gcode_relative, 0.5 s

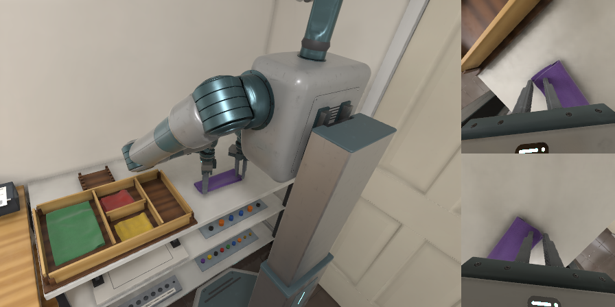R 420 -206 17, -8 -4 -100, -87 -49 9, 25. L 422 15 17, -13 7 -99, 85 -50 -15, 26. Base. Camera -319 550 855, 62 -56 -56, -60 -79 12

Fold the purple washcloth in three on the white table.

T1 G91 G1 X3.5 Y2.1 Z-0.3 A0.1 B0.0 C0.0 S18.2
T2 G91 G1 X4.8 Y-2.5 Z-0.2 A-0.1 B0.0 C-0.1 S18.5
